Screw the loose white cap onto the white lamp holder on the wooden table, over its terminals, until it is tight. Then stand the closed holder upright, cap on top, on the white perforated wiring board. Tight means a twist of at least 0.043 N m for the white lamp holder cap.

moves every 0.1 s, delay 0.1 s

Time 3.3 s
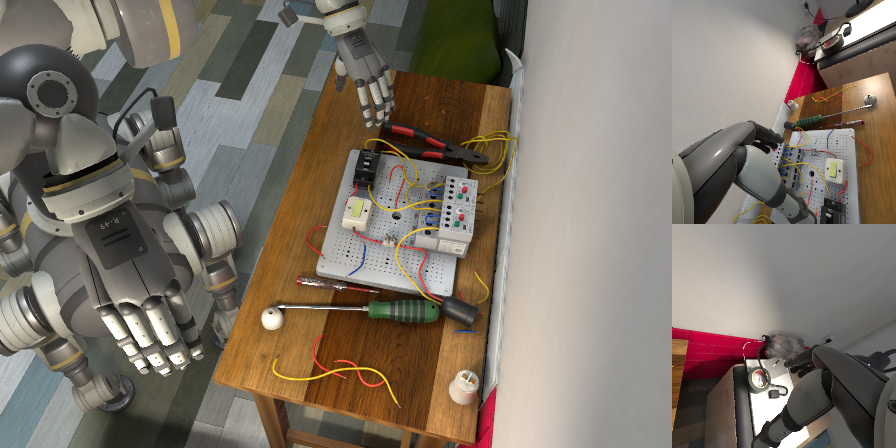C554 R460616311500600500551500414080t513490603i518589604m503590605r489590602l476588586e384572283 L506662425500600500449500586081t513510603i518411604m503411605r489410602l476412586e437598492

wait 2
Ri501500500r500491501l500498501
Rm501500500r500464495l502480506
Ri502500500m502500500r502446473l505455497
Rr502455456l506448474
Rl504465460
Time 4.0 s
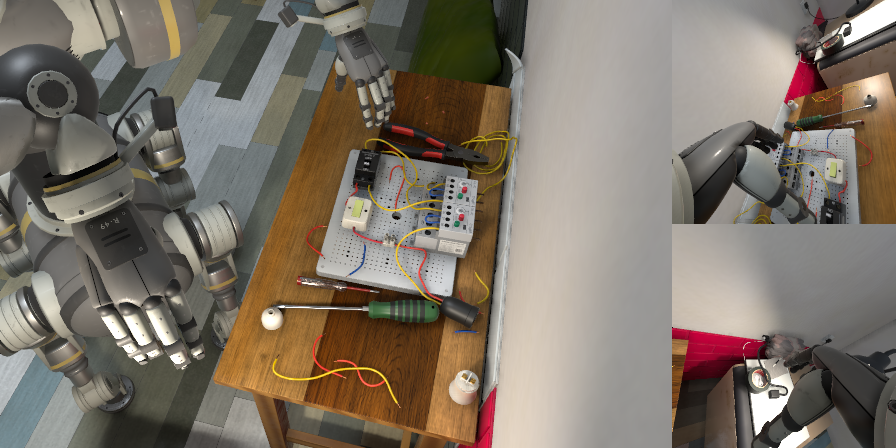C554 R460616311500600500551500414080t513490603i519589604m504590605r489555597l478567591e384572283 L506662425500600500449500586081t513510603i518411604m503411605r489410602l476412586e437598492

Rr501496480 L500500500
Rl500499487
Rr500500498l501500498
Rr500501496l500501498
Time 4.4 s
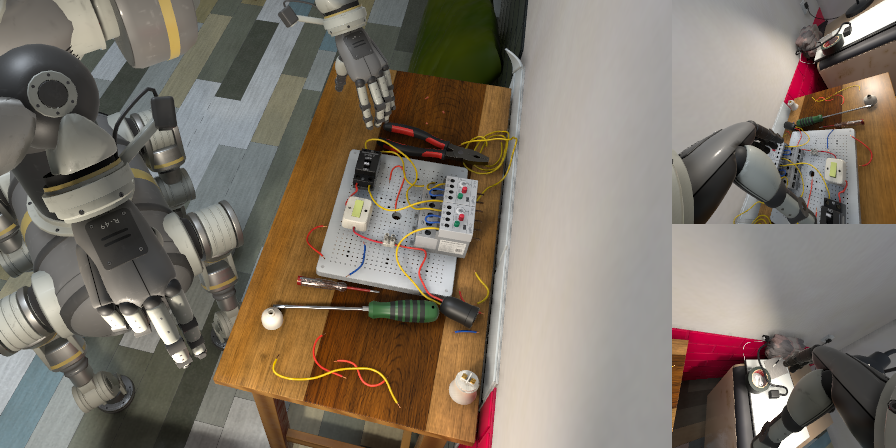C554 R460616311500600500551500414080t513489603i520589604m505590605r492533559l482532553e384572283 L506662425500600500449500586081t513510603i518411604m503411605r489410602l476412586e437598492

Rr500500498l501500498 Li501500500r500509501l500502501
Rr500500498 Lm501500500r500536496l502520506
Rr500500499l500500499 Li502500500m502500500r502554473l505545497
Lr502546457l506552474
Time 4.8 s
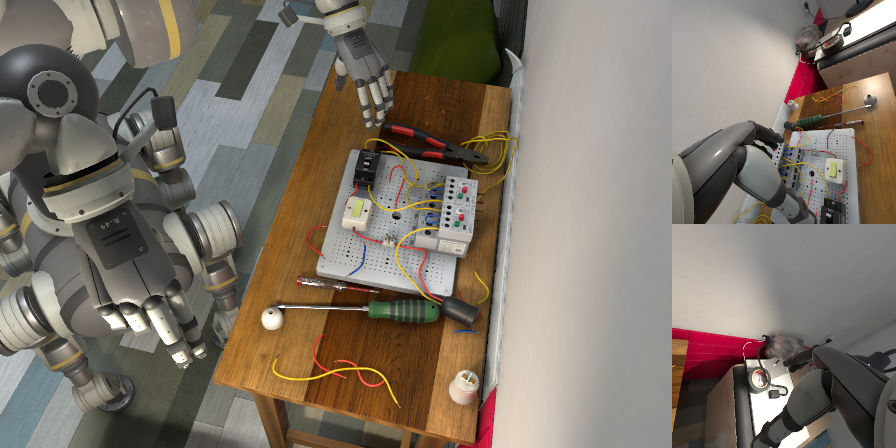C554 R460616311500600500551500414080t513489603i520589604m505590605r492533557l483532551e384572283 L506662425500600500449500586081t513510603i519411604m504411605r489432602l477423590e437598492

Lr502522461l504535460
Lr501504479
Ll500501486
Li500501501r500499496l500499495
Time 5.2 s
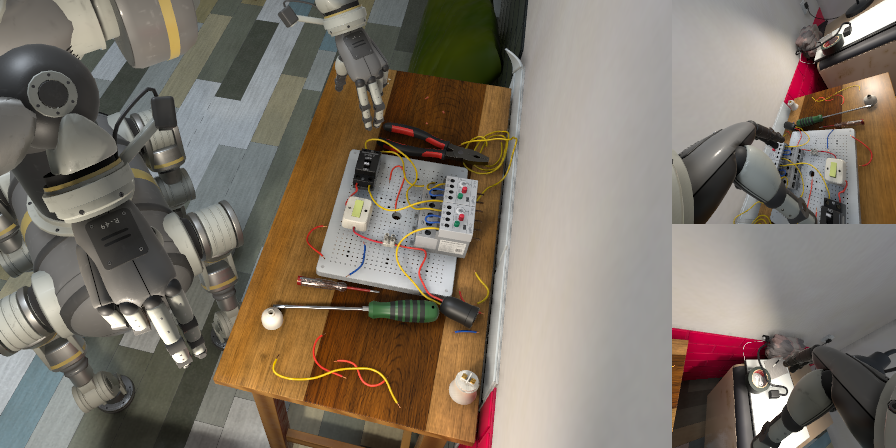C554 R460616311500600500551500414080t513489603i520589604m505590605r492534556l482533550e384572283 L506662425500600500449500586081t513511603i520411604m505411605r492467559l482468553e437598492

L506501492t500497501i500506501m500504500e508512500
L515504480t500493501i500507501m500507500e523526500
L523506470499496500500t500490501i500507500m500510500r500500499e537529498
L527507465497491500500t500494501i500504499m500505500e542529495
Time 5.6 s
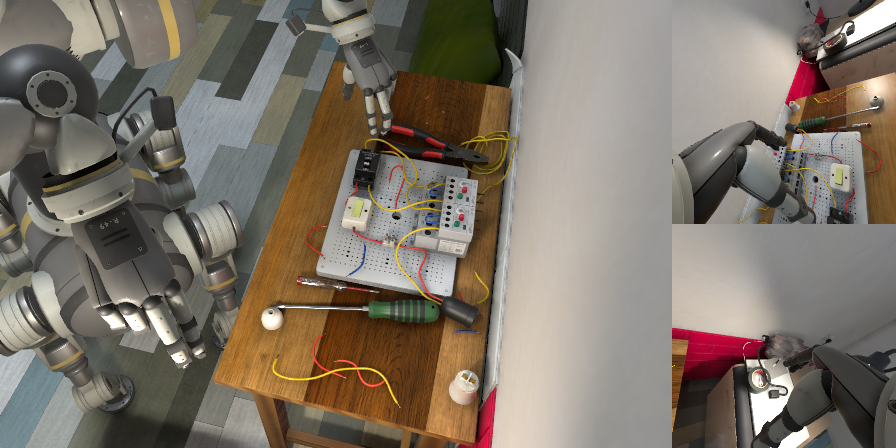C554 R460616311500600500551500414080t513489603i520589604m505590605r492534556l482533550e384572283 L510663419500600500449500586076t513506604i519419607m505415605r492466556l482467550e441603492

L527507462495484500500t500495500m500505500e538536491
L527508461493476500500i500499499m500503500e531547485
L526509461491471499500t500499500m500501500e524556478
Re500500500 L525509463490469499500t500491501i500504500m500505500r500500498l500500499e518562470
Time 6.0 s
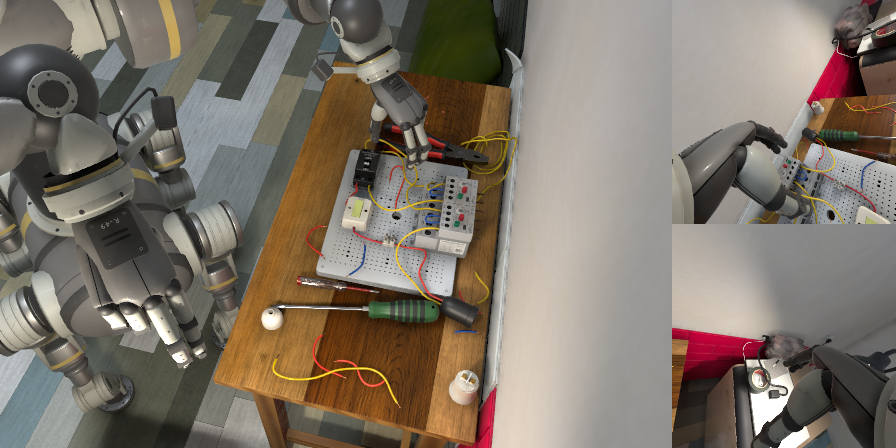C554 R460617311500600500551500414080t513489603i520589604m505590605r492534556l482533550e384572283 L522666402501600491427507568066t513500605i520422605m505422605r492466556l482467550e458620487

L522509465489468499500t500499500i500501500m500501500r500500499l501500500
L520510466490468499500t500495500i500502500m500503500
L519510466490468499500t500503499i500499500m500498500r500500501l500500501
L518511467490467499500
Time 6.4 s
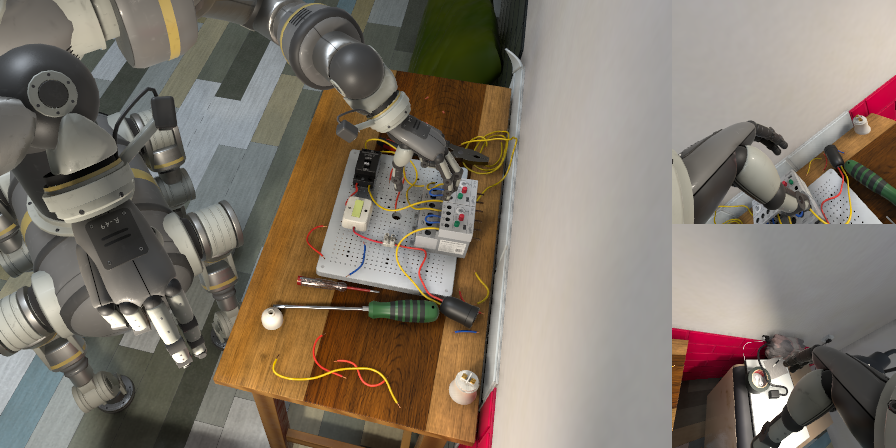C554 R460616311500600500551500414080t513489603i520589604m505590605r492534556l482533550e384572283 L531671387509597478404514525060t513496605i520423605m505424605r492466555l482467550e465646472

L516512467489467499500
L514513466489467498500t500502500
L513514465490468499500
L511515465490468499500
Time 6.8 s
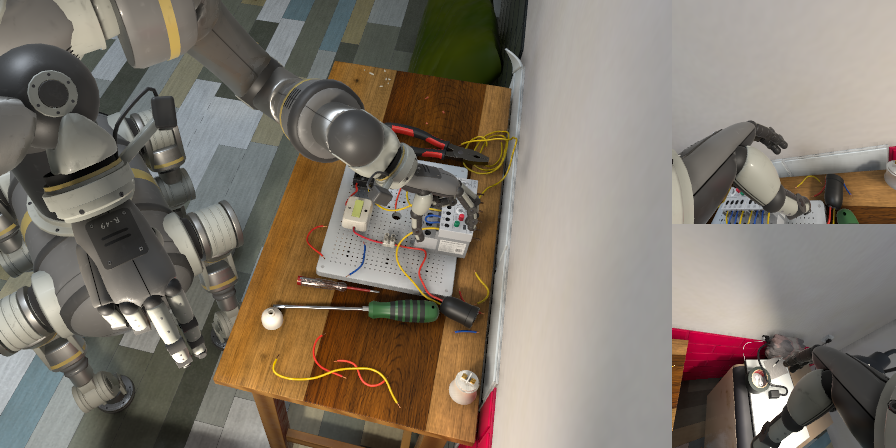C554 R460616311500600500551500414080t513489603i520589604m505590605r492534556l482533550e384572283 L538676372523593471405515474064t513499604i520423605m505422605r492466556l482467550e466667445

L509518464490468499500e495519431
L507520462490469499500e500510436
L505523460491470499500e508503444
L502526459491471499500e512497450
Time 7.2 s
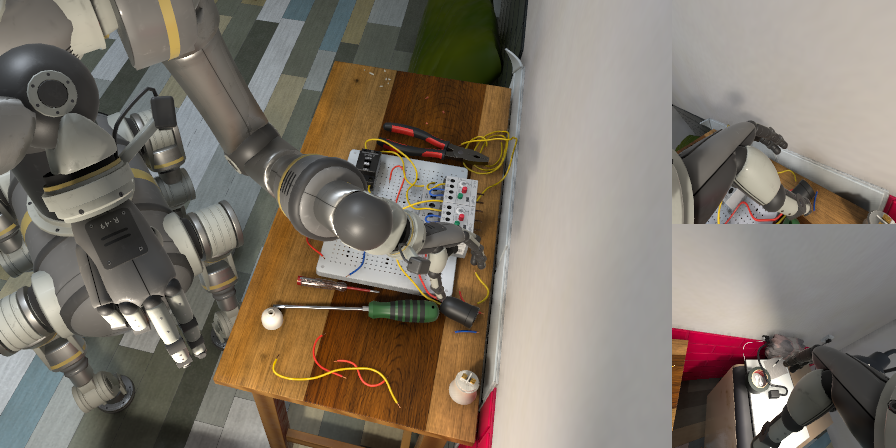C554 R460616311500600500551500414080t513489603i520589604m505590605r492534556l482533550e384572283 L542684355538588471428508431064t513499605i520423605m505422605r492466556l482467550e464676415

L498527461492476499500e506496454
L494526466494482500500e497496458
L491525471496490500500e493497468
L492522475498496500500e494497478
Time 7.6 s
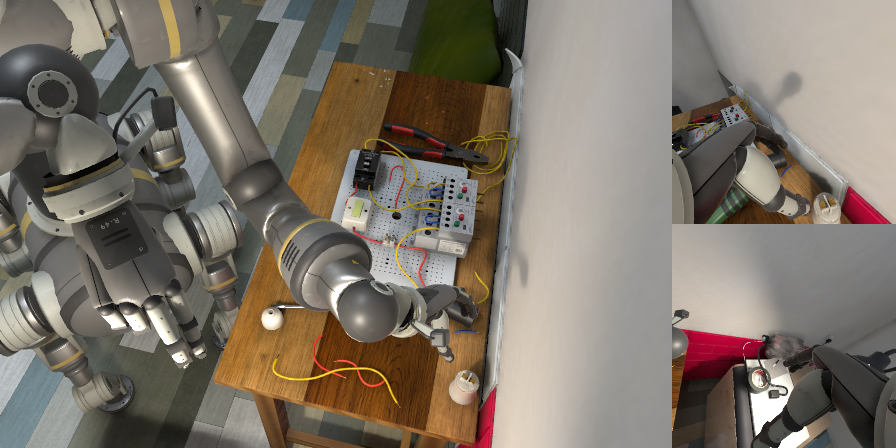C554 R460617311500600500551500414080t513489603i520589604m505590605r492534556l482533550e384572283 L541696339547585476454500411064t513499605i520423605m505422605r492466556l482467550e466674395

L494515484e497498488
L497506493500500500500
hold
L500500501
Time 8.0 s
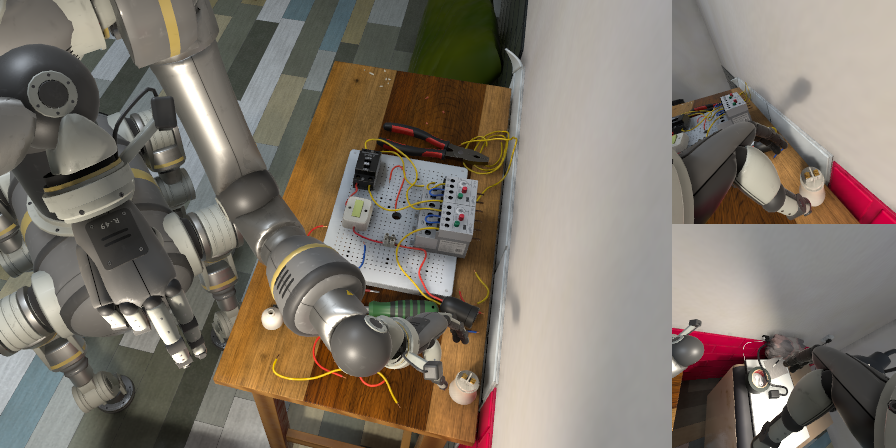C554 R460616311500600500551500414080t513489603i520589604m505590605r492534556l482533550e384572283 L539701333547585477456500410064t513499605i520423605m505422605r492466556l482467550e465673389

hold
hold
L504509498t500498500i500501500m500502500
L509518495t500495500i500504500m500505500e510497498
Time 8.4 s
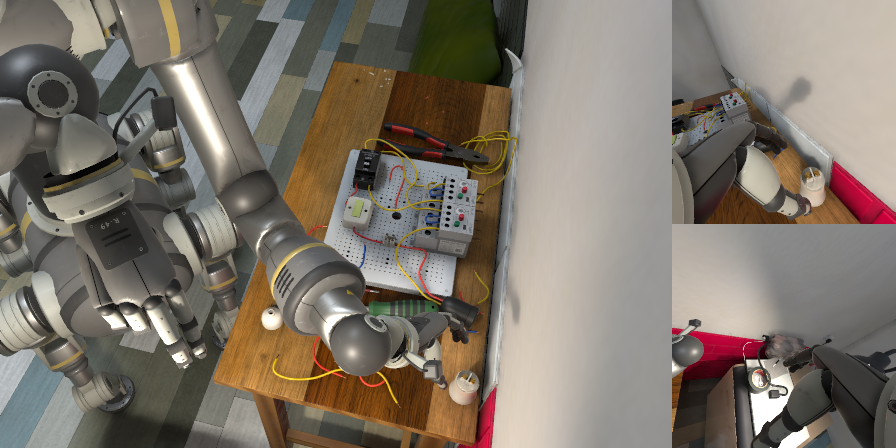C554 R460616311500600500551500414080t513489603i520589604m505590605r492534556l482533550e384572283 L539701334547585476455500411064t513499605i520423605m505422605r492466556l482467550e464673389

L511522494e517495499
L511521494t500495500i500504500m500505500e518494499
L510518495t500496500i500504500m500505500e516493499
L508514496t500496500i500504500m500505500e512495497
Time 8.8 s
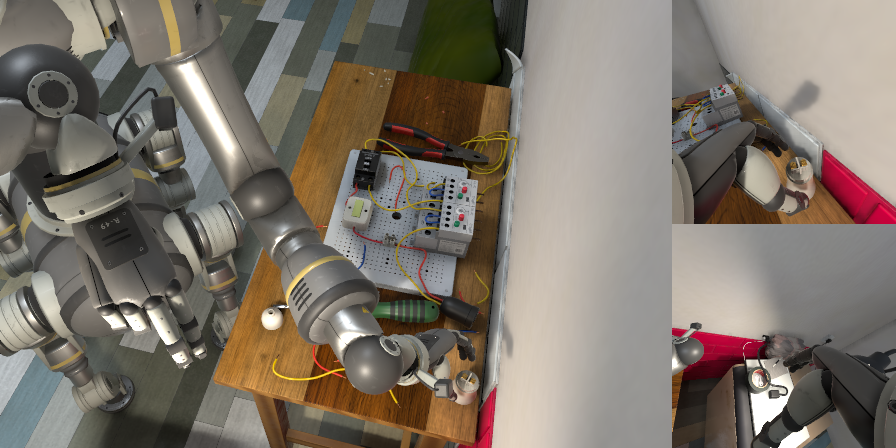C554 R460616311500600500551500414080t513489603i520589604m505590605r492534556l482533550e384572283 L544710331547585477456500410054t513494605i519427605m505428605r492466556l482467550e470672388

L505510498t500496500i500504500m500505500
L503506499t500496500i500505500m500505500
L502502499t500496500m500505500
Lt500496500i500505500m500505500
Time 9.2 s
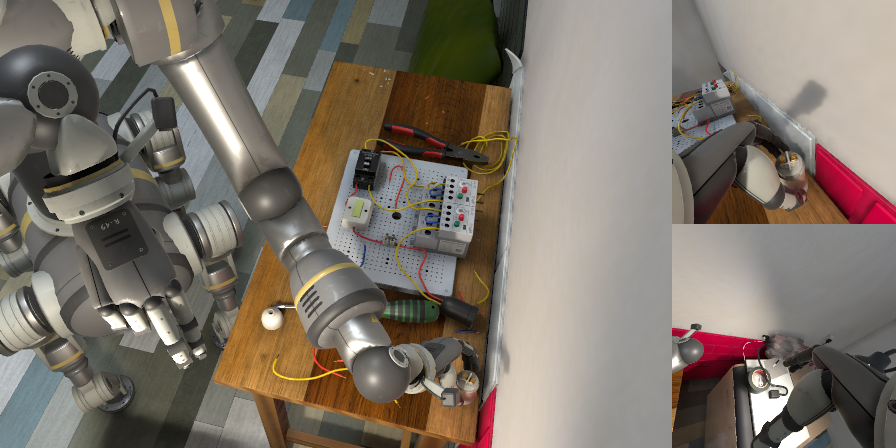C554 R460617311500600500551500414080t513489603i520589604m505590605r492534556l482533550e384572283 L546714330547585476455500411044t513489605i519433605m505434605r492466556l482467550e473670387

Lt500496500i500505500m500505500
Lt500496500i500505500m500505500
Lt500496500i500505500m500505500
Lt500496500i500505500m500505500
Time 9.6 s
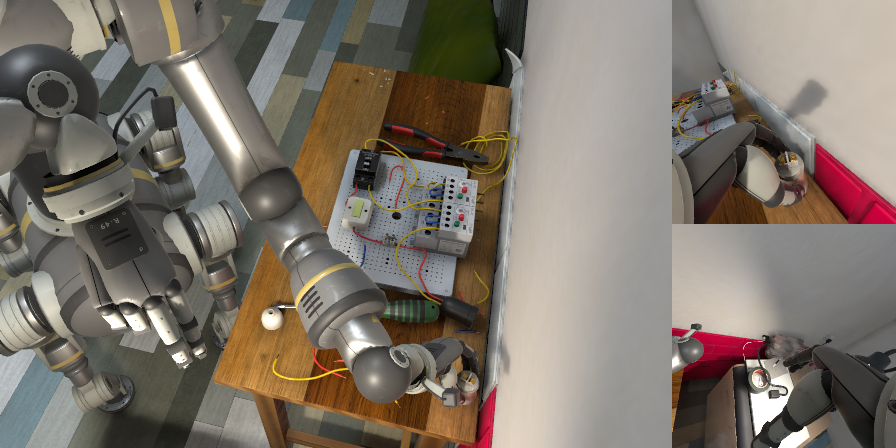C554 R460616311500600500551500414080t513489603i520589604m505590605r492534556l482533550e384572283 L546714330547585476455500411034t513485605i519438606m505439605r492466556l482467550e474670386

Lt500501500i500505500m500500499
Li500506500
Lt500492499i500503499m500504499r500500499l501500499
Lt501484497i500504498m500507498r500500497l501500498
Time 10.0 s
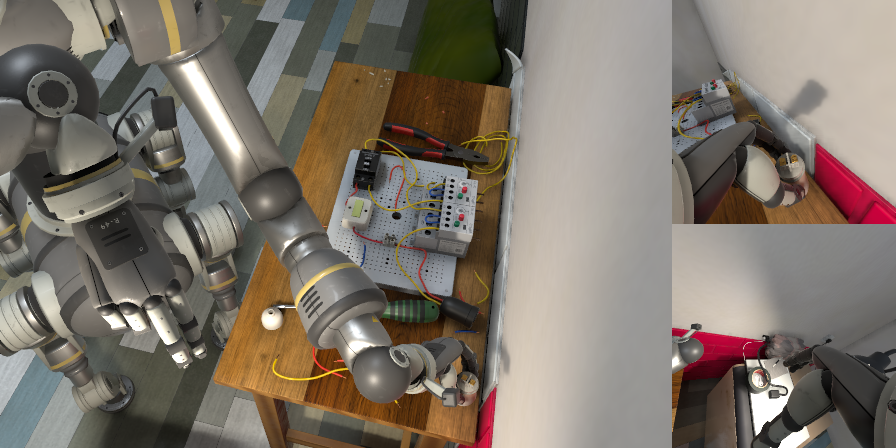C554 R460616311500600500551500414080t513489603i520589604m505590605r492534556l482533550e384572283 L546714330547585476455500411033t513487605i520443606m505440605r492466556l482467550e474670386

Lt501486498i500502499m500506499
Lt501490498i500504499m500504499l501500498
Lt501488498i499506499m500506499r500500498l501500498
Lt501487497i499507498m500506498r500500498
Lm500507498r500500498l500500498
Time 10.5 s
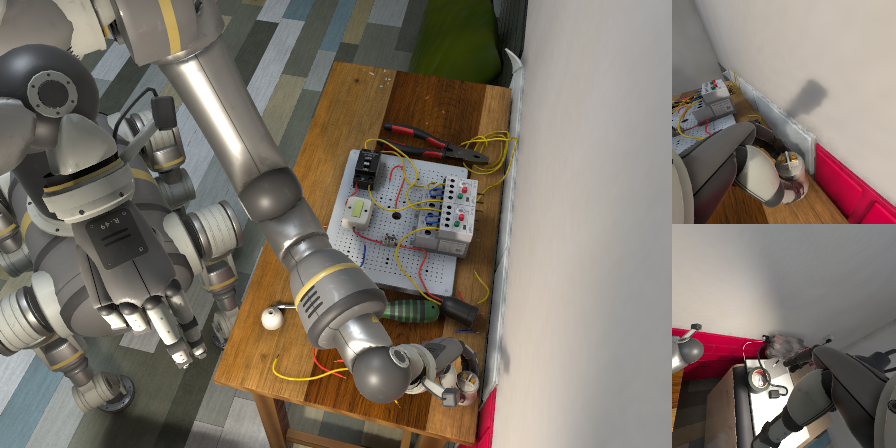C554 R460616311500600500551500414080t513489603i520589604m505590605r492534556l482533550e384572283 L546714330547585476455500411030t513484604i520441605m505442605r492466553l483467548e474670386

Lt501486497r500500498l500500498
Lr500500498
L500499500t501485497r500500498l500500498
L497494502r500500498
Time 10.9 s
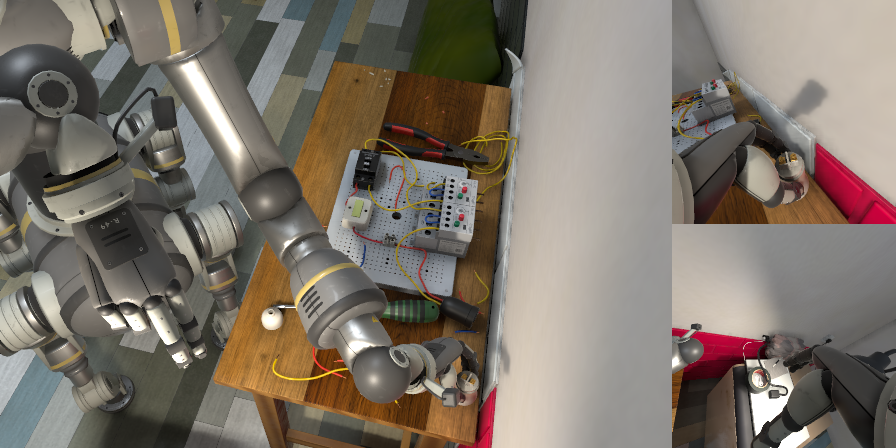C554 R460616311500600500551500414080t513489603i520589604m505590605r492534556l482533550e384572283 L546714330547585476455500411029t513484604i520442605m505442605r492466550l482467545e474670386

L493488504i499507499r500499498
L484485509500501500500t501484497m499508498l500499499
L474485514500502500500
L464490520500504500500t501483496i499508498m500508497r500499499
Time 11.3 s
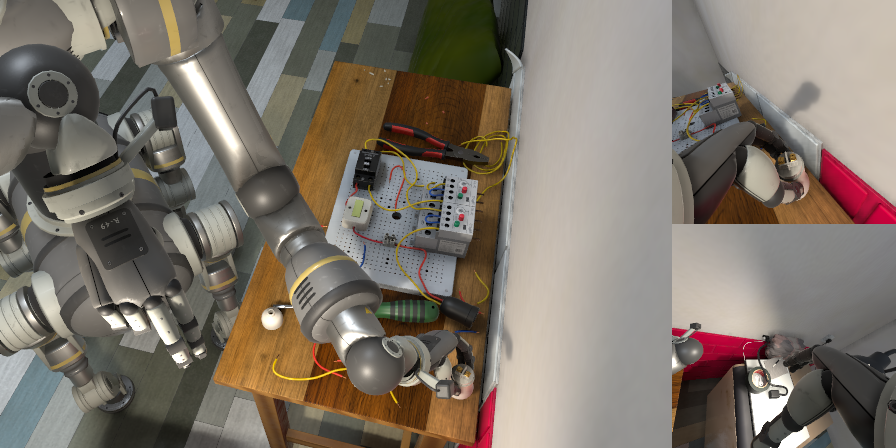C554 R460616311500600500551500414080t513489603i520589604m505590605r492534556l482533550e384572283 L542710332547585476455500411029t513483604i520442605m505442605r492466548l482467544e471672390

L457494523500507500500t501482496i499509498m500509497l500499499
L455498525501508500500e475509543
L456499524500508500500r499499499e478505542
L461502521500506500500e479503536
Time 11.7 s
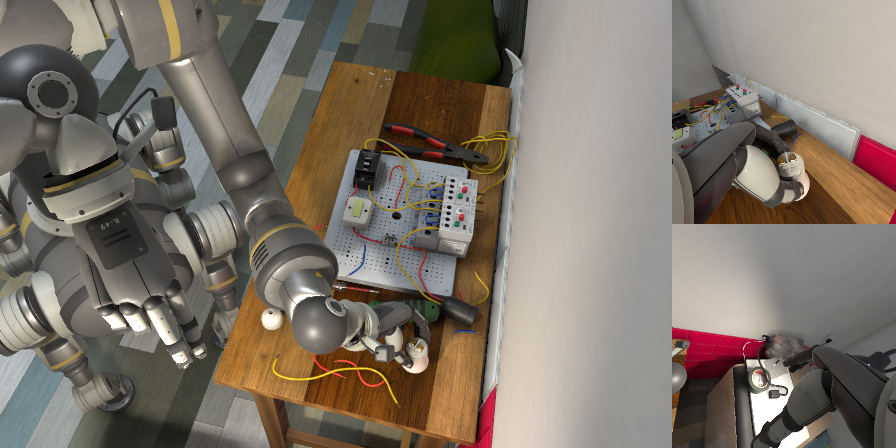C554 R460616311500600500551500414080t513489603i520589604m505590605r492534556l482533550e384572283 L525707342545585472447500415029t513483604i520442605m505442605r492465547l482465543e461677406

L467506518500504500500e480501529
L475512514500503500500e484500521
L482515510e488499514
L489515506
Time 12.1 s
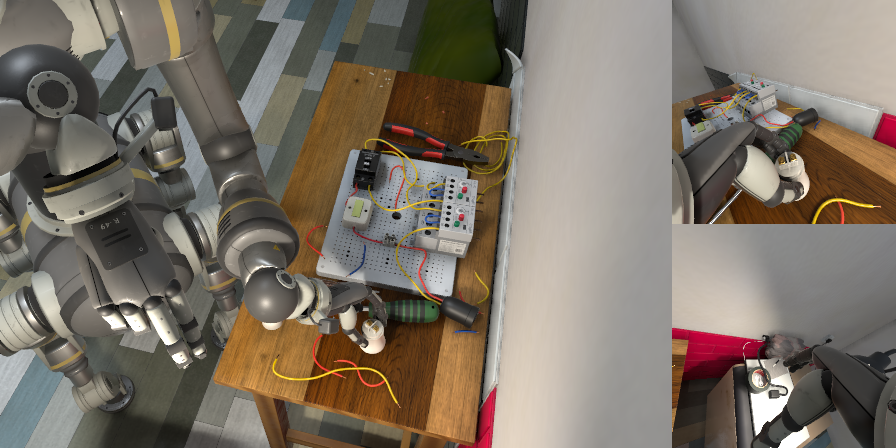C554 R460616311500600500551500414080t513489603i520589604m505590605r492534556l482533550e384572283 L510709350542585468441500420029t513483604i520442606m505442605r491464547l482465543e453677420

L494512503
L498507501
hold
hold
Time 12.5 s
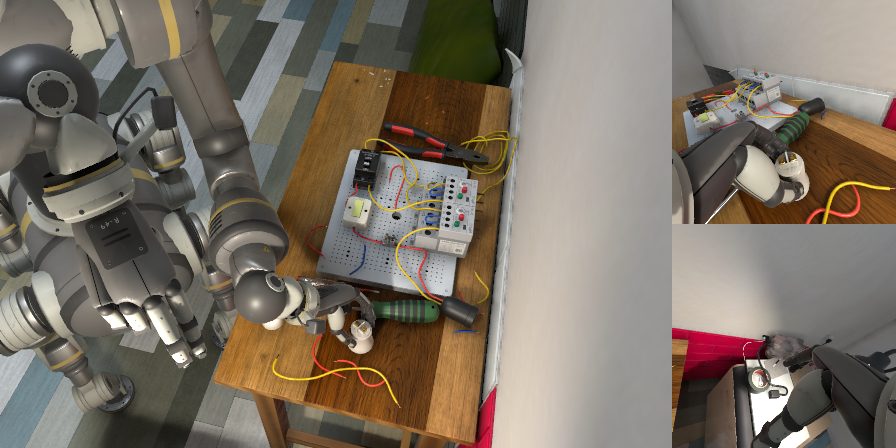C554 R460616311500600500551500414080t513489603i520589604m505590605r492534556l482533550e384572283 L507714352542585468440500420029t513483604i520442606m505442605r491464547l482465543e450677422

L500500500500499500500t501485497i499507498m500507497
Lt500494499i500503499m500503499
Lt500501500i500499500m500499500
hold
